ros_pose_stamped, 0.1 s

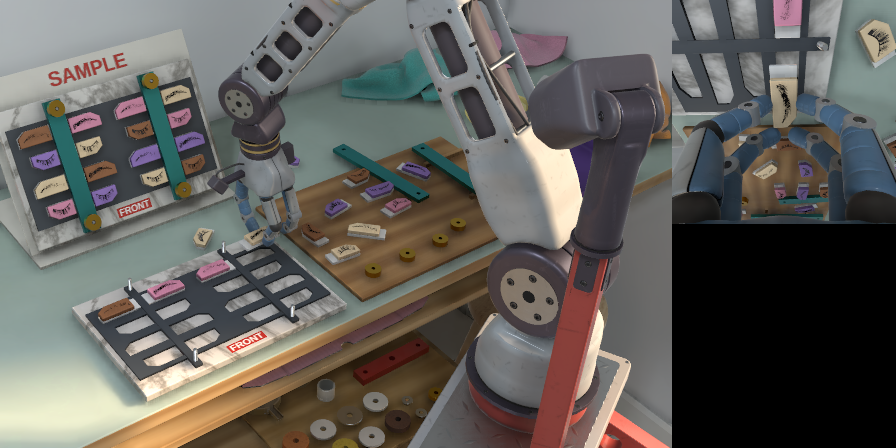R 755 -112 65, -6 -11 -99, 91 -42 -1, 20, tips 18 -17 146, 18 19 147, -18 12 145, -18 -11 145. Base. Camera 94 1056 1051, 34 -73 -59, -89 -46 5
pose: {position: {x: 0.7545, y: -0.1125, z: 0.0654}, orientation: {x: 0.842, y: 0.536, z: -0.055, w: 0.031}}
gripper: {position: 0.0203}
thumb: {thumb_x: 0.0183, thumb_y: -0.0174, thumb_z: 0.1465}
index: {index_x: 0.0184, index_y: 0.0189, index_z: 0.1468}
middle: {middle_x: -0.0184, middle_y: 0.0116, middle_z: 0.1449}
ring: {ring_x: -0.0184, ring_y: -0.0114, ring_z: 0.1451}
base: {forward: 0.0000, left: 0.0000, turn_left: 0.000}

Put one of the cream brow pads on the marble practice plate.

pose: {position: {x: 0.7547, y: -0.1125, z: 0.0569}, orientation: {x: 0.842, y: 0.535, z: -0.052, w: 0.036}}
gripper: {position: 0.0054}
thumb: {thumb_x: 0.0183, thumb_y: -0.0124, thumb_z: 0.1451}
index: {index_x: 0.0184, index_y: 0.0118, index_z: 0.1447}
middle: {middle_x: -0.0184, middle_y: 0.0099, middle_z: 0.1440}
ring: {ring_x: -0.0184, ring_y: -0.0110, ring_z: 0.1445}
base: {forward: 0.0001, left: 0.0001, turn_left: 0.000}
